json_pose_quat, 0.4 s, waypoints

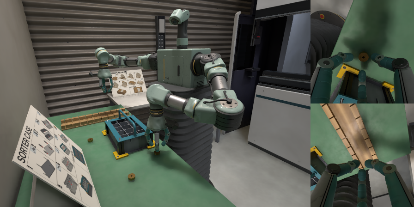R 351 -399 196, 0 -1 -100, -92 -40 0, 14, tips 0 -15 147, 13 7 147, -13 7 146. L 386 184 48, 0 0 -100, 66 75 0, 44, tips 0 30 147, 26 -15 147, -26 -15 147. Base. Camera 816 700 472, -60 -73 -32, -77 64 -3
{"right": {"position": [0.351, -0.399, 0.196], "rotation": [0.002, 0.836, -0.549, 0.003], "gripper": 0.014, "thumb": [0.000, -0.015, 0.147], "index": [0.013, 0.007, 0.147], "middle": [-0.013, 0.007, 0.146]}, "left": {"position": [0.386, 0.184, 0.048], "rotation": [0.001, 0.354, 0.935, 0.001], "gripper": 0.044, "thumb": [0.000, 0.030, 0.147], "index": [0.026, -0.015, 0.147], "middle": [-0.026, -0.015, 0.147]}, "base": [0.000, 0.000, 0.000]}

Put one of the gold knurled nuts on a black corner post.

{"right": {"position": [0.351, -0.398, 0.196], "thumb": [0.000, -0.014, 0.147], "middle": [-0.014, 0.007, 0.146]}, "left": {"position": [0.391, 0.184, 0.015], "rotation": [-0.001, 0.367, 0.930, 0.001], "index": [0.027, -0.016, 0.147], "middle": [-0.026, -0.016, 0.147]}}
